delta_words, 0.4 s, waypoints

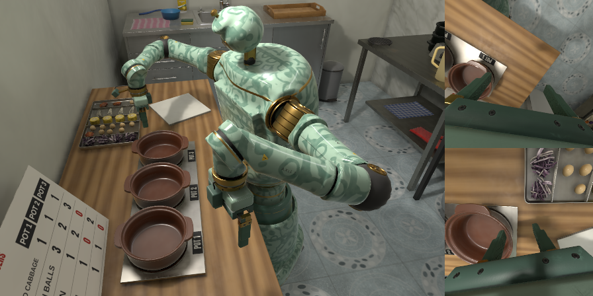R -328 670 1088, 2 100 -5, -37 5 93, 56. L 11 541 455, 0 100 0, 45 0 -89, 110. Base. Camera 794, -1 60 80, 100 1 0

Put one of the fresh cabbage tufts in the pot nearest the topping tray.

R left 110 down 11 away 25 tipaway 2 ccw 28 tipleft 2 L right 0 B500500500
